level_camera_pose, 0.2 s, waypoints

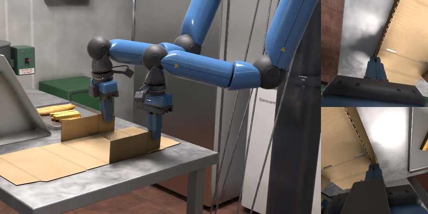R -152 456 1644, 11 99 8, -56 0 83, 5. L -1 457 1481, 2 100 4, -79 -1 61, 4. Base. Camera 512, 1 25 97, 100 -4 0
R462614661511599508444500583005 L500614620502600504421499561004 B500500500

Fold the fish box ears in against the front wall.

R463615659513599504472500596007 L498615621502600505406500534003
